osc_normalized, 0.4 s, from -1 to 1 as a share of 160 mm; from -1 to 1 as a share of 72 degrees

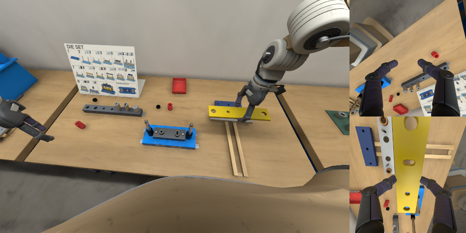R 326 -314 207, 1 0 -100, -97 24 -1, 49, tips 0 -32 146, 0 33 146. L 327 399 235, 0 1 -100, 71 71 0, 44, tips 0 31 146, 0 -30 146. Base. Head -9 56. Camera 89 -11 597, 55 -8 -83, -15 -99 0

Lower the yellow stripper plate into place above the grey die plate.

[0.039, 0.566, 0.001, 0.000, 0.000, 0.000, 0.46, 0.000, 0.000, 0.000, 0.000, 0.000, 0.000, 0.002, 0.003, -0.002, 0.000, 0.000, 0.000, 0.30, 0.000, 0.000, 0.000, 0.000, 0.000, 0.000, 0.000, 0.000, 0.000, 0.000, 0.000]
